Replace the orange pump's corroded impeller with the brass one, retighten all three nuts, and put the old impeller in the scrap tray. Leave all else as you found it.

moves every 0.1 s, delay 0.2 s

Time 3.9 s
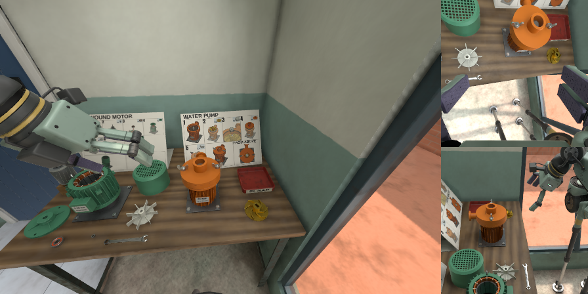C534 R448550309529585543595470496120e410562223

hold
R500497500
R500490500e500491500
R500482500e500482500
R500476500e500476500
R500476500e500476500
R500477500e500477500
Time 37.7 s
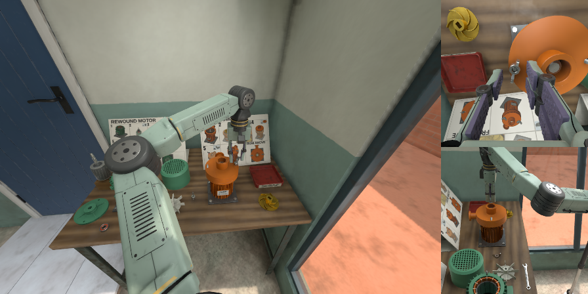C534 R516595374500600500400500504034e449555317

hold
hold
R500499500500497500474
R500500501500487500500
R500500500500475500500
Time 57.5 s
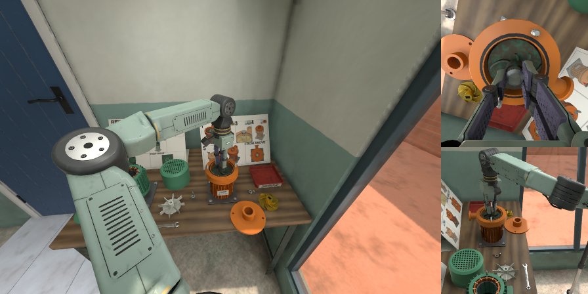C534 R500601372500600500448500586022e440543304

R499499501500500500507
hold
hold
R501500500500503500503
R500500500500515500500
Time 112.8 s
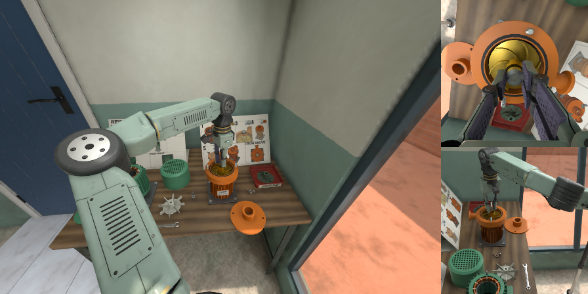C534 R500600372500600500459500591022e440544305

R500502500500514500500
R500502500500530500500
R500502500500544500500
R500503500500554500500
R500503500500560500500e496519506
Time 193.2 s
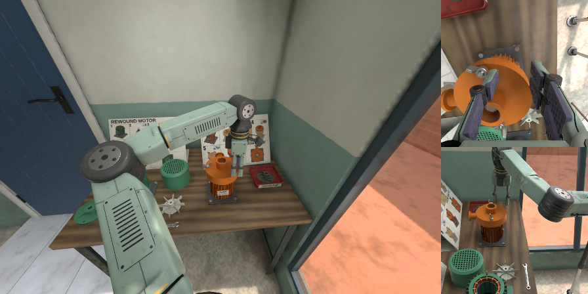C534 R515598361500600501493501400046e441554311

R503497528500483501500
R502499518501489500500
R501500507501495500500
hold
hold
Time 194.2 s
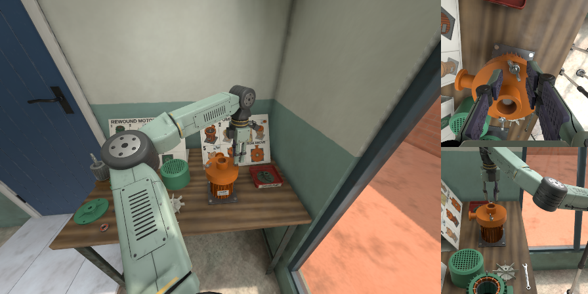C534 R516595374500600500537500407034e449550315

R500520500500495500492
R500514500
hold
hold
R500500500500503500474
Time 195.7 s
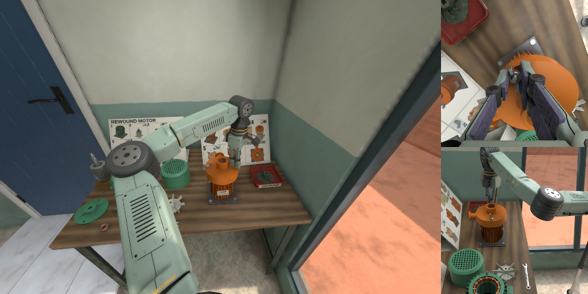C534 R516602374500600500445500417015e447559317

R500500501500548500500
R500500501500537500500
R500500501500521500500
hold
hold
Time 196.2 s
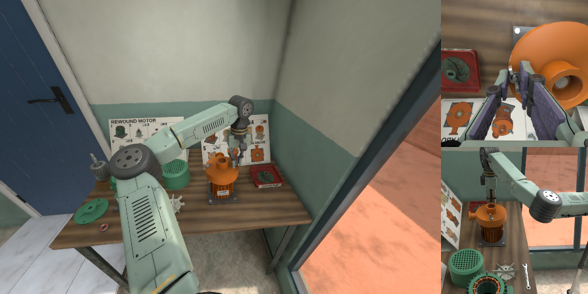C534 R516602374500600500400500491015e447561318

R500500501500502500518
hold
hold
hold
hold
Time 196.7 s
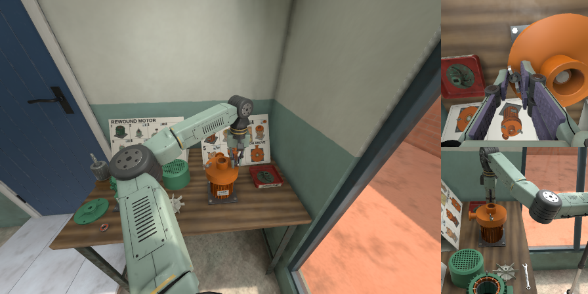C534 R516602374501600500400501498020e447562318

hold
R500498500e500494498
R500486500e503478495
R500473500501498500500e503471492
R500468499503488497500
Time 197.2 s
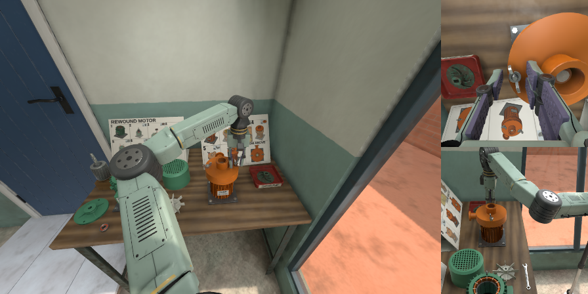C534 R516602374500600500400500499034e448561318

R498472498506476493540
R492474494508464487540
R487474489509454482540
R482478483507449478540
R479484480505449475540
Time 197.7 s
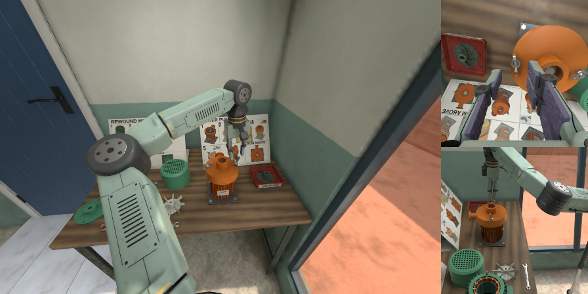C534 R515588373509599509406511468041e443550310

R476490478502450472540
R475493477499451469540
R475495477497454466540
R475496477495457464536
R474497476492458461500
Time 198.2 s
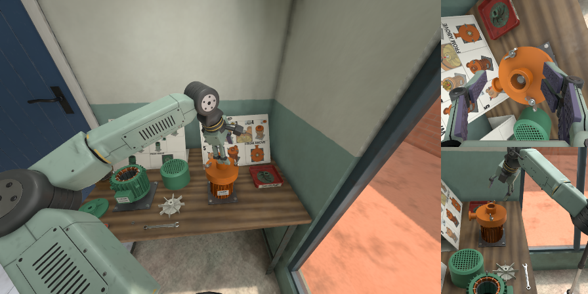C534 R503580362532588536481543412084e419553283

R476497477491463461500
R479497480491469464500e487532442
R483498484492477470500e494528455
R490499491495487482500e497518473
R496500497498496493500e499508490
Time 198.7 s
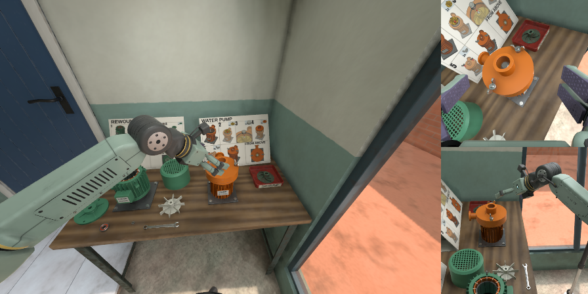C534 R491578350550565557565515426120e407569250

hold
hold
hold
hold
hold
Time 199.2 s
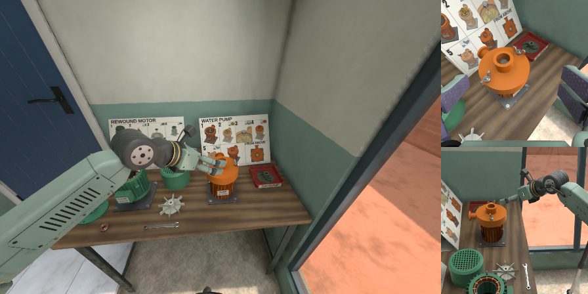C534 R488577348554559560575500433120e406574242

hold
hold
hold
hold
hold
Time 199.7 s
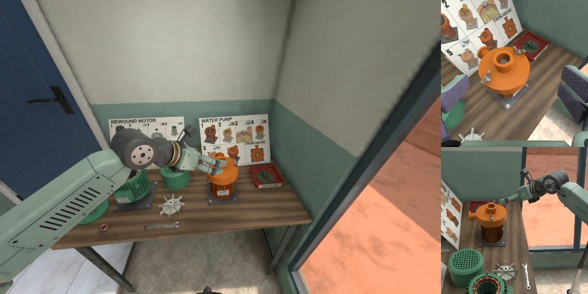C534 R488577348554559560574500433120e406574243

hold
hold
hold
hold
hold
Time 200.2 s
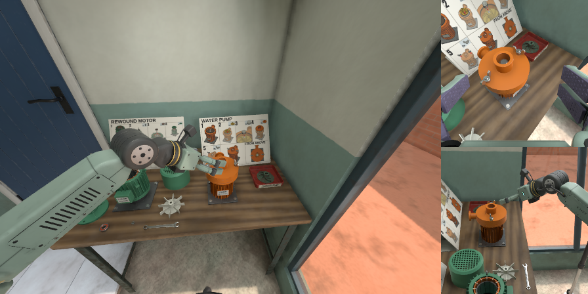C534 R488577348554559560574500433120e406574243

done
